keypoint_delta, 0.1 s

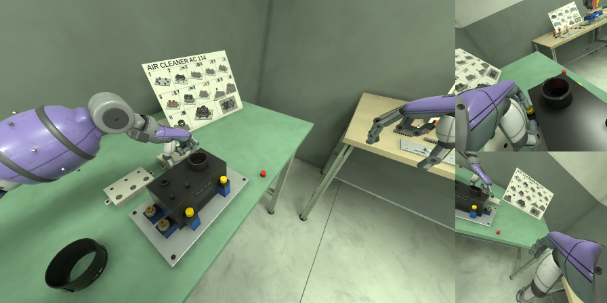R 349 216 252, 0 100 0, -44 0 90, 75, tips 15 2 124, 24 92 125, 6 91 125, -10 40 66. L -123 340 343, 16 98 -11, -62 1 -79, 14, tips 18 -26 106, 18 -67 106, 7 -43 74, -10 -40 66. Base. Head 0 41. Camera 1268, 0 66 75, 100 0 0

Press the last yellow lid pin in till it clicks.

R500500501502500495498500503t500500500i500500500m500500500r500500500 L501515500495500494501500501t500500500i500498502m500500500r500500499 B500500500
